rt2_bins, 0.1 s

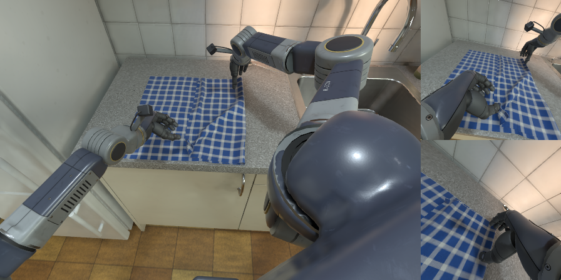R 575 -615 61, 0 -1 -100, 70 -71 0, 70, tips 15 4 125, 21 89 125, 4 90 125, -12 90 122, -27 91 108. L 486 -263 84, -27 -66 -70, -92 38 -1, 30, tips 15 -24 124, 21 -70 126, 4 -69 125, -13 -69 122, -28 -72 109. Camera 89 -52 573, 47 -42 -77, -67 -75 0

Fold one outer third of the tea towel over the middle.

0 128 128 128 128 128 128 68 128 128 128 128 128 128 128 128 128 128 128 128 128 128 128 128 128 131 137 118 123 173 128 128 128 128 128 128 128 128 128 128 128 128 128 128 128
